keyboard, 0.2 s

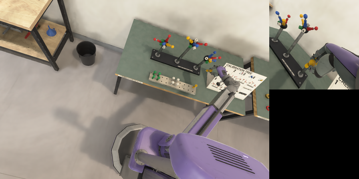R 859 970 574, -9 89 44, -13 -45 89, 16, tips 15 31 122, 23 63 123, 5 61 122, -8 28 64, -17 31 56. Base. Camera 1960, 19 92 34, 98 -20 0

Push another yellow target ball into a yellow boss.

> d18 r21 w13 i7 e2 j2 x15
